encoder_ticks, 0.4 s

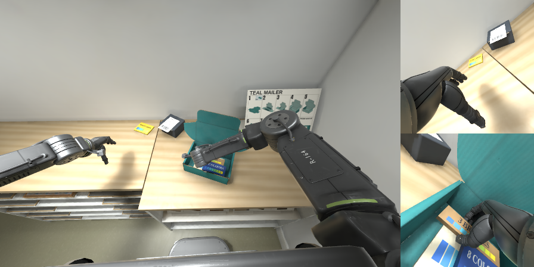R joints 81 11 -126 90 37 -72 127, 524 -46 888, 7 -2 -100, 93 -35 8, 28, tips 14 16 105, 19 57 106, 4 57 105, -10 57 102, -23 52 92. L joints 99 83 -120 117 44 -43 60, 483 375 1022, 5 1 -100, -100 -6 -5, 81, tips 12 11 103, 17 -88 104, 3 -90 105, -11 -90 102, -23 -88 85. Torso joints 844. Base. Head -3 48. Camera 132 -2 1512, 67 -4 -74, -5 -100 0
2972,2172,609,3074,2467,1231,3495,28,14,16,105,19,57,106,4,57,105,-10,57,102,-23,52,92,3170,2991,679,3374,2554,1560,2726,81,12,11,103,17,-88,104,3,-90,105,-11,-90,102,-23,-88,85,844,0,0,2048,2014,2594

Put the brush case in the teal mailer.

2971,2173,609,3077,2467,1230,3496,32,14,15,105,18,59,106,4,59,105,-10,59,102,-23,54,92,3170,2991,679,3374,2554,1560,2726,81,12,11,103,17,-89,104,3,-90,105,-11,-91,102,-23,-88,85,844,0,0,2048,2012,2594
